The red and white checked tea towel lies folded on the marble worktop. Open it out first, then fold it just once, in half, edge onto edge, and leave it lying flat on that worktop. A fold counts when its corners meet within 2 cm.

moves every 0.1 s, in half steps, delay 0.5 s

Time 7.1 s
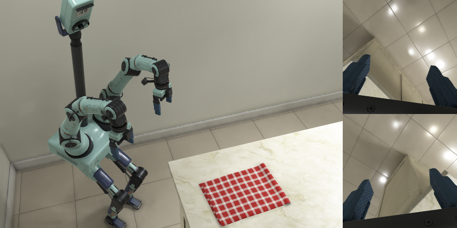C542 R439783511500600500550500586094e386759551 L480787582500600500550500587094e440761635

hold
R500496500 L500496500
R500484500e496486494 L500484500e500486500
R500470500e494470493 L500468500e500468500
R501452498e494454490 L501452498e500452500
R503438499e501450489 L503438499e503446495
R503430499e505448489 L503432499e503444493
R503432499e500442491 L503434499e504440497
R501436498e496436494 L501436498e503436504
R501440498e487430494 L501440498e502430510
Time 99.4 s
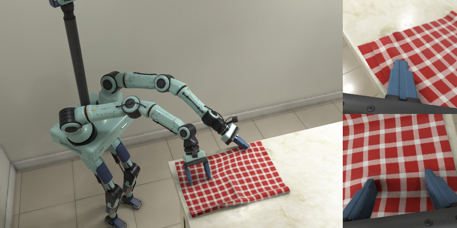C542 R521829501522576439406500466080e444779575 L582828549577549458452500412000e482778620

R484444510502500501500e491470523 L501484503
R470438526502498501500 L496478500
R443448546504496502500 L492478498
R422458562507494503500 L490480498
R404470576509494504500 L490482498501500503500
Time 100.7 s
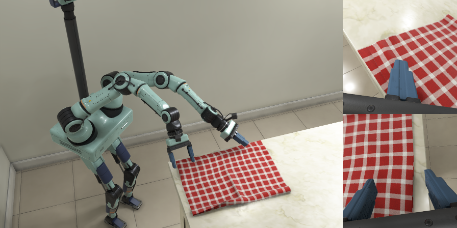C542 R501815516523580445408500462080e433758599 L580822549576551459453500412000e481774621

hold
hold
hold
L503510475497502492500
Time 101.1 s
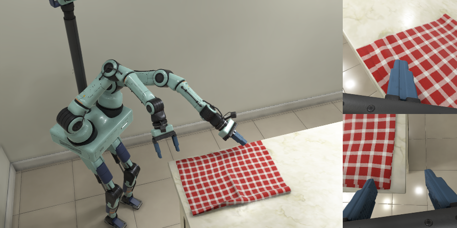C542 R485811529524583450409500458080e420747611 L578820549575552460453500412000e481771622

R500500500 L508520451493504486500
L509530434491506482500
L509530434489506481500
L509528453
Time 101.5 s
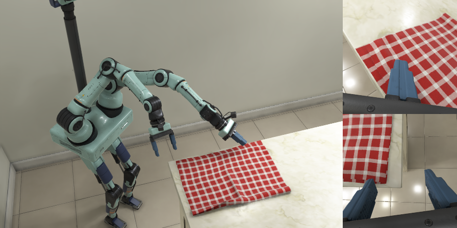C542 R483811530523584451409500458080e418747612 L578820548575553460453500412000e481771622

L509526476495504491500
L513518500
L515512514
L517504524
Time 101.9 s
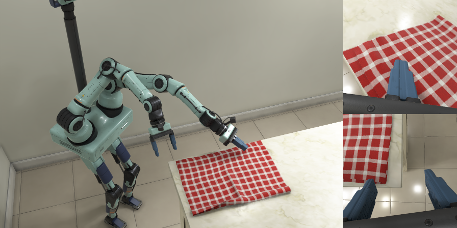C542 R483811530523584451409500458080e418747612 L579823541577547457451500413000e480776617

L518502528
L518500528
L517500530
L518500528
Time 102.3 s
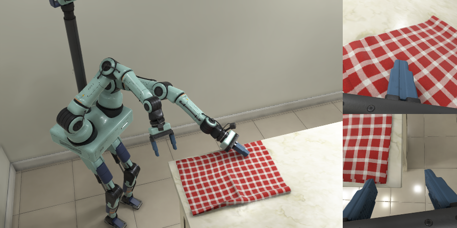C542 R483811530523584451409500458080e418747612 L580827537578542454449500414000e479784612

L517500530
L517500530
L517500530
L517500530
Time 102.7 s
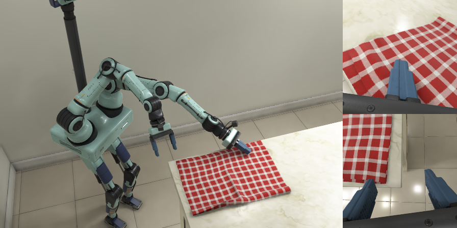C542 R483811530523584451409500458080e418747611 L583827542578541454449500414000e481784614

L516502527
L512500521
hold
hold
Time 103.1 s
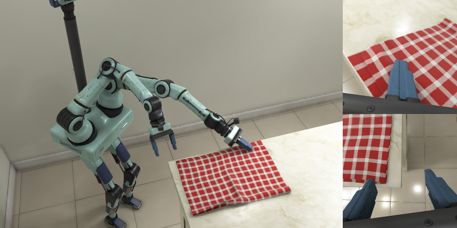C542 R483811530523584451409500458080e418747612 L586827546579541454449500414000e482784617

hold
hold
L500492504499492502510
L500482509499484502517
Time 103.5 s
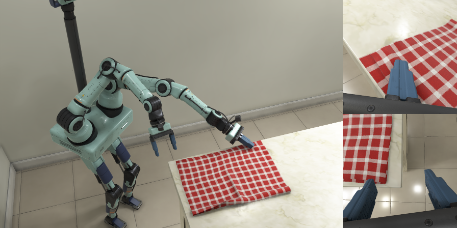C542 R483811530523584451409500458080e418747611 L588827551578541454449500414000e483784619

L501480512496474503500
L504488515495466502509
L507500519495460502500
L507506517495460502500
L507510514496470503500
